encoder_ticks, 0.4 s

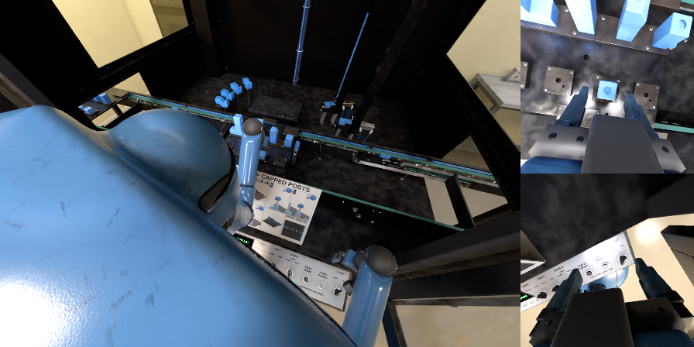R joints -25 0 115 -1 -110 10, 407 -67 113, 8 3 -100, 26 -97 0, 94. L joints 41 17 112 4 -104 -8, 473 533 235, 37 22 -90, 51 -86 0, 64. Torso joints 686. Base. Head 51 53. Camera 77 57 854, 38 47 -80, 77 -63 0
1765,2045,3355,2040,801,2157,94,2512,2242,3324,2096,863,1958,64,686,0,0,2048,2624,2650

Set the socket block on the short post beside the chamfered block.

1765,2045,3354,2040,801,2157,94,2506,2232,3270,2094,921,1959,64,686,0,0,2048,2624,2650
